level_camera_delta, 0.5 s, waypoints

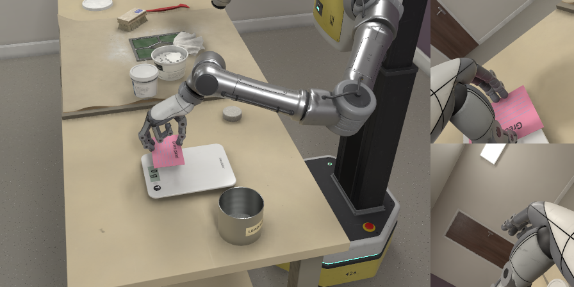R -123 617 1511, -32 -11 -94, -95 -2 32, 104, tips 9 -10 133, 25 112 135, 7 113 135, -11 113 131. L -126 859 1104, -2 100 -1, 97 2 24, 53, tips 13 -16 134, 25 -83 135, 7 -87 136, -11 -47 60. Camera 1830, 0 62 79, 100 0 0

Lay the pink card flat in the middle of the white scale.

R500500501500500500500 L574516481500502499485t500491499i500500500m500508498r500500500
